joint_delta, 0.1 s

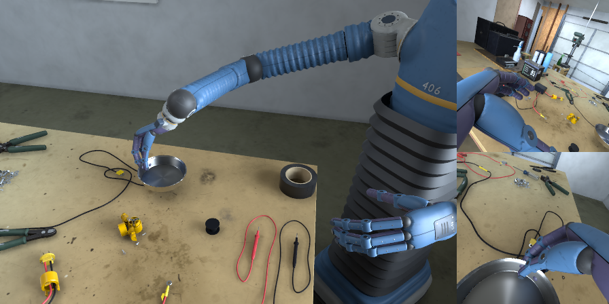R joints 64 43 -58 84 -146 79 -78, 939 -362 69, 35 28 -89, 52 -85 -6, 0, tips 14 37 144, 22 48 142, 7 49 142, -11 45 138. L joints 33 40 -8 118 61 -59 69, 729 241 294, 27 -87 -40, -96 -25 -12, 116, tips 15 27 139, 23 -111 142, 6 -111 142, -11 -111 137. Torso joints 433. Camera 1155 482 749, -42 -68 -60, -85 53 0

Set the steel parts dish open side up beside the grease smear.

R479531501588505534533501t504541489i496477487m499488493r501492495 L500500500500500500500500
